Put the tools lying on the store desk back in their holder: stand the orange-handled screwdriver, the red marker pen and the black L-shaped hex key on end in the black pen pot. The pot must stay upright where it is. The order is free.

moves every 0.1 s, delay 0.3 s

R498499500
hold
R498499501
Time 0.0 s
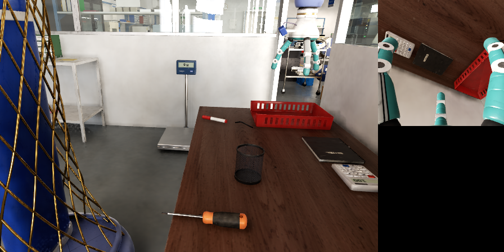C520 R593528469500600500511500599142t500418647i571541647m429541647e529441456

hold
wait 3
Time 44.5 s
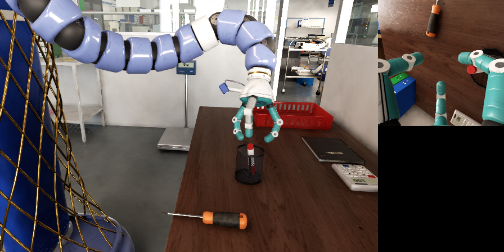C520 R542564403486588454547546575063t500461641i535520642m466520641e490514457

R493506483513521492500
R492507483512521492500
R491508485511521493500
R490509485511522493500
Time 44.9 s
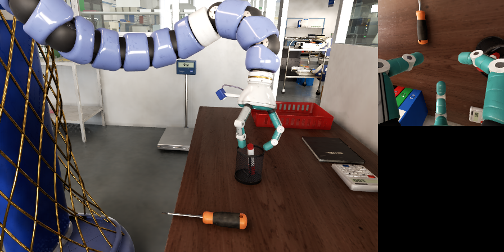C520 R539566397488596474569527567063t500461641i535520642m466520641e490509447

R491509485510522493500
R491508485509523493500
R492507485508523494500
R491508485507524495500
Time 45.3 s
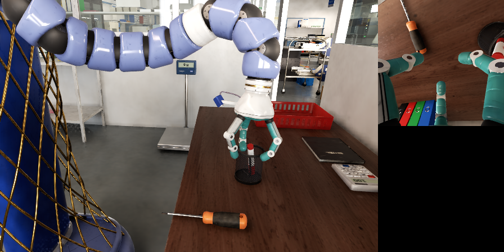C520 R536570391492599491587512549063t500461641i535520642m466520641e489508437

R491509486506524496500
R490509488506524496500
R491508488505524497500e492501488
R491508488503525498500e493501491
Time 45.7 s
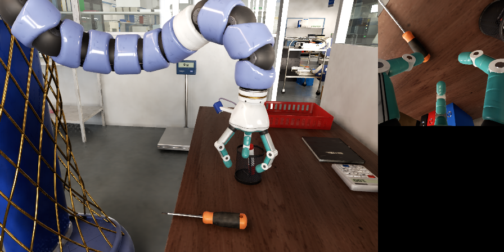C520 R534573386499600502598501522063t500461641i535520642m466520641e487510429

R491507489502525499500e494505492
R491507490501525500500e494509494
R492507491500525500500
R492508492499526501500
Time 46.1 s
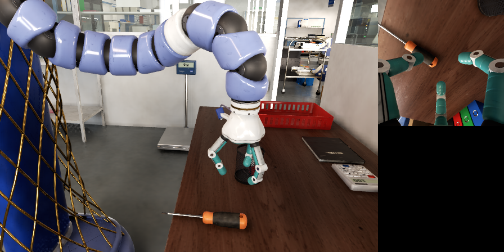C520 R531577381504600507600497491063t500461641i535520642m466520641e484511425

R492508493498525502500
R492507493497525503500
R493506494496524504500
R494505495496523505500
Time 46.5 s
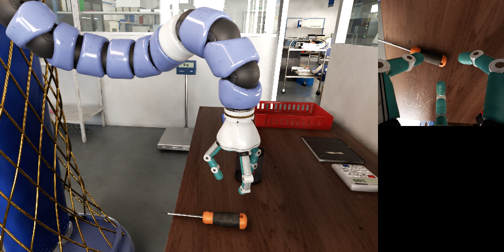C520 R528580378505600506591498459063t500461641i535520642m466520641e482514423

R496503498497516504500
R497501499
hold
hold
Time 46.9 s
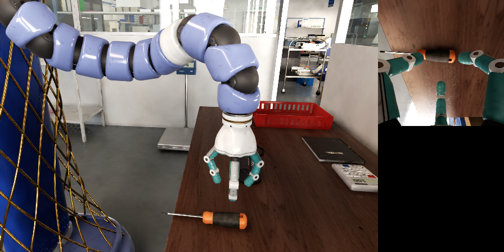C520 R526582375500600501576500434063t500461641i535520642m466520641e481516424

hold
R500513500500499499500
R500527500
R499537500
R499538501500499500500
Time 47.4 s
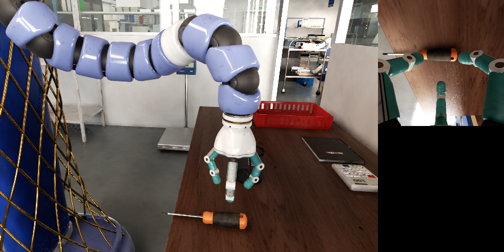C520 R525583375499600500573500432063t500461641i535520642m466520641e482517424

R499534501
R500527500e495512495
R500520501
R500514502
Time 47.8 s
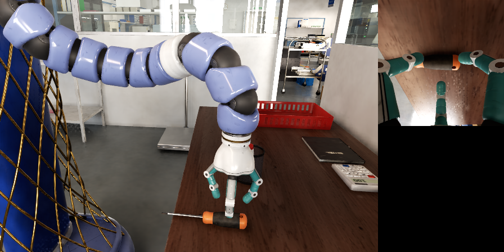C520 R526594375499600500574501432063t500461641i535520642m466520641e479523422

R500507501
R499502500
hold
hold
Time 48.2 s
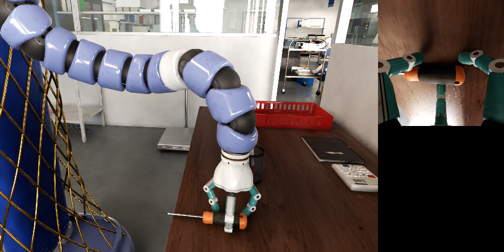C520 R526603375499600500574501433063t500461641i535520642m466520641e478527420

hold
Rt500504497i496497494m504497494
Rt500505494
Ri496498494m504497494
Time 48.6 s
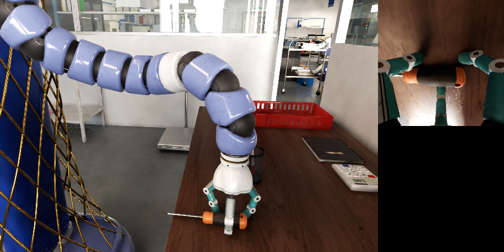C520 R526604375500600500574500433063t500461641i535520642m466520641e478528420

Ri496498495m504498495
Ri496498497m504498497
Rt500501499i496498498m504498498
Rt500499502i496498499m504498499
Rt500496504i496498499m505497500
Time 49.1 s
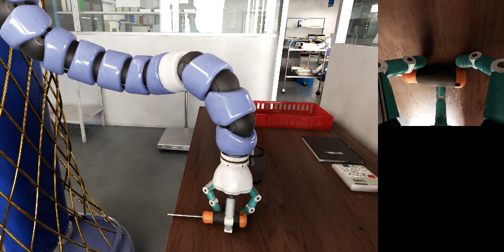C520 R526604375500600500574500433052t500466636i529517635m471517635e478528420

Ri495497500
Rt500498502i495497500m499500500
Rm499501499
Ri494497499
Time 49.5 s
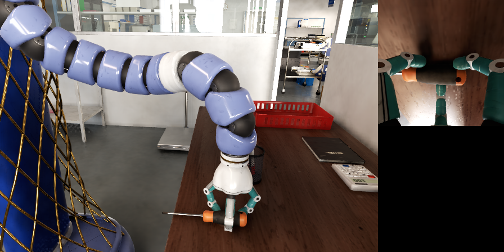C520 R526604375500600500574500433046t500464637i525515633m475514633e478528420

Ri494497499
Ri494497499
Rt500507496i497499498m504498499
Rt500512492i493496495m509495496
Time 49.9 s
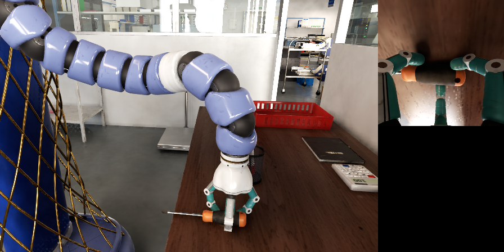C520 R526604375500600500574500433046t500462639i522512633m474514633e478528420

Rt500515490i488494491m514493492
Rt500511493i487494491m515493492
Rt500510495i485494493m518491492
Ri486496494m518491491
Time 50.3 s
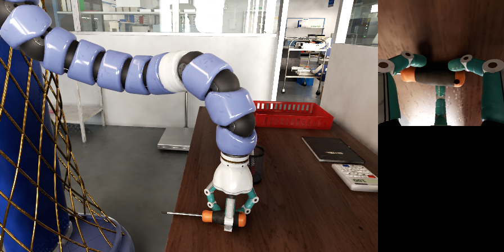C520 R526604375500600500574500433039t500468636i519510632m474514633e478528420

R499496501t500507497i486497494
R499490501i486499494
R500482502
R501475503
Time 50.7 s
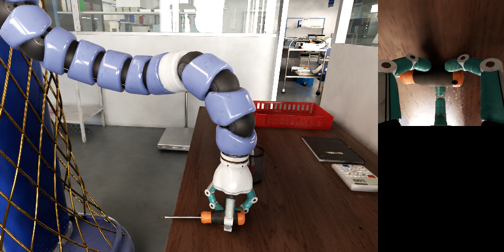C520 R526604375500600500574500433032t500474632i517505631m475513633e478528420

R503467504500499499500i485500493
R504458505499500498500
R506450509499500495500t500506497e505472518
R510445513499499491500i485500493e502468524
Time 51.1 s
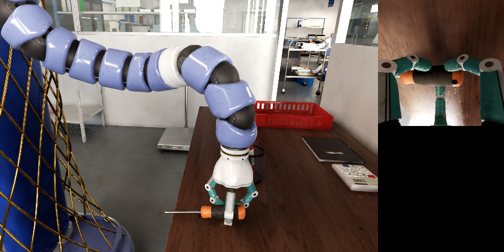C520 R526599375501600500574500433032t500475632i517505631m475513633e478525421

R513442518499499487500e499466529
R517443522498499485500i485501493
R521445526498499484500
R524448529498498484500m519492489
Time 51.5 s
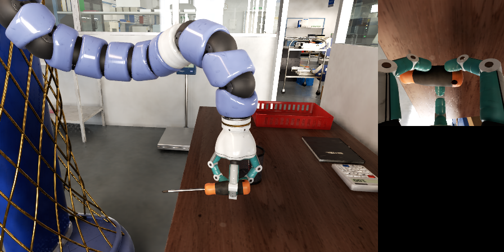C520 R528582378507600499574494433032t500475632i517506631m474513633e480516428

R526452531498498484500t500505497i484501492e494479530
R527457533498498485500t500505498e494494527
R529460535499499484500e494509522
R532462538499499483500e493514521
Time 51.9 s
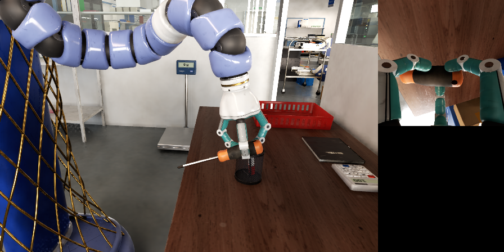C520 R538560387530595498572476435032t500475632i516506631m474513633e478502443

R535464540499499482500t500504498i484501492e490507525
R537468542498498481500i484502492e488508526
R538472545498498480500e486509527
R538477544498498479500m520492488e485518522
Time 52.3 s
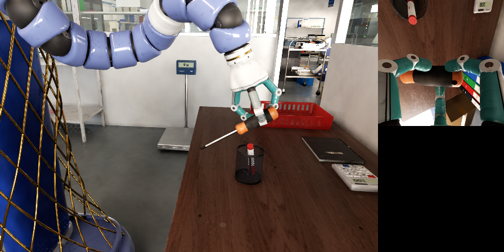C520 R547547398546589497568463436032t500475632i516506631m474513633e476504449

R536482544499498479500e482520521
R533489540499498479500e481526516
R530495537499498479500t500503499e480531512
R525501531500498480500
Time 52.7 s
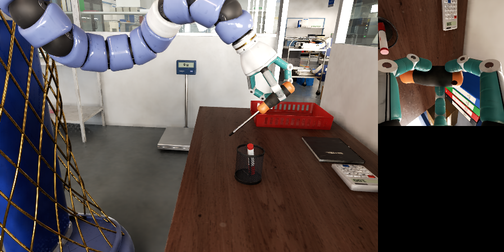C520 R562537412565576497558447438032t500475632i516507631m474513633e472507458

R519503524500498483500
R510502514500499489500
Rm520492487
hold
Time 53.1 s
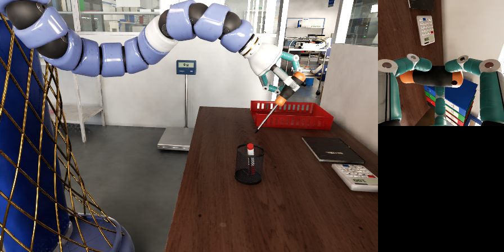C520 R574534425581558498546434440032t500475632i516507631m474513633e466517463

R499500502500500499500
Rm521492487
R497502501t500502499
R492507499499499500500
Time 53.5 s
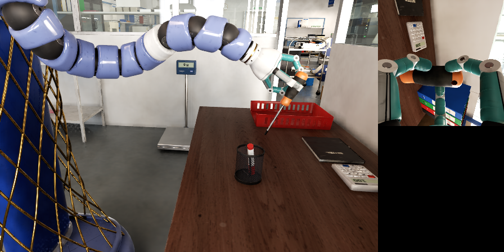C520 R577534428586550498540430441032t500475633i516507631m474513632e463520464

R487514498
R484521499499499501500
R483526500
R483530500
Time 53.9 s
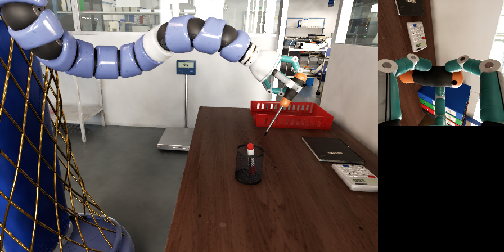C520 R576536428587550499540429441032t500475633i516507631m474513632e461522464

R484531500
R484530500
R484530501
R484532502
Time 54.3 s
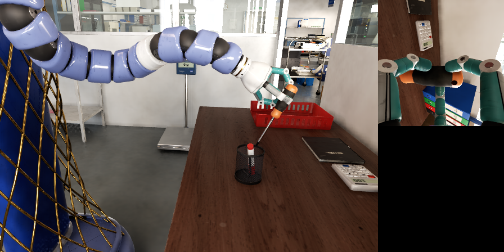C520 R571545428586551499541430442032t500475633i516507631m474513632e456527464

R485531502
R486527501m521493487
R488523501
R489519501
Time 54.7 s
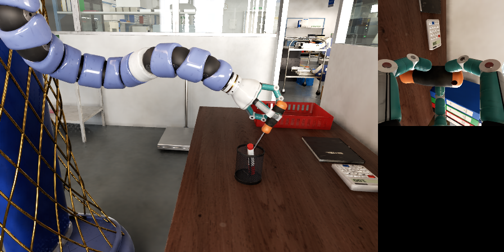C520 R565556428586550499541430442032t500475633i516507631m474513632e449534464

R492515501
R495507501
hold
hold
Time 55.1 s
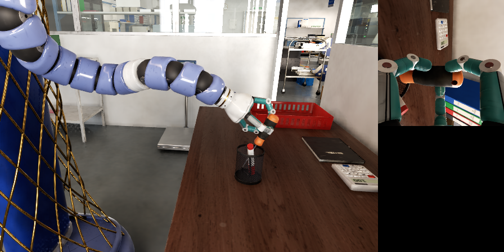C520 R561566428586550499540429442032t500475632i516507631m474513632e443540463

hold
Rt500501500i490500496m514495493
Rt500501500i498500499m503499499
Rt500498500i501501500m499501500
Rt500496500i503502500m497502501
Rt500492500i510507500m494504506
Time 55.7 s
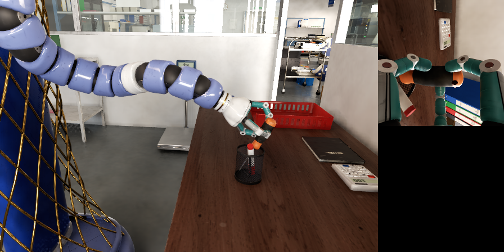C520 R560568428586551499541430442032t500475632i516507631m474513632e442540463

Rt500490506i518513509m492506513
Rt500490508m493505510
Ri509507507m496504506
Rt500495504m501500498
